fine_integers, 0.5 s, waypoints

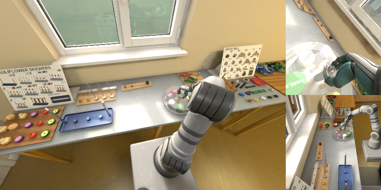R 410 -230 99, 0 0 -100, 96 27 0, 27, tips 12 19 104, 19 59 106, 3 57 105. Base. Camera 16 142 634, 64 -13 -75, -20 -98 0
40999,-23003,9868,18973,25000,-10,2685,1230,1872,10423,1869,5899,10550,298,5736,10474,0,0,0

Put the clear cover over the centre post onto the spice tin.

41012,-22956,10286,19123,24864,-9,3574,1216,1280,10442,1872,6478,10561,305,6333,10468,0,-3,-1
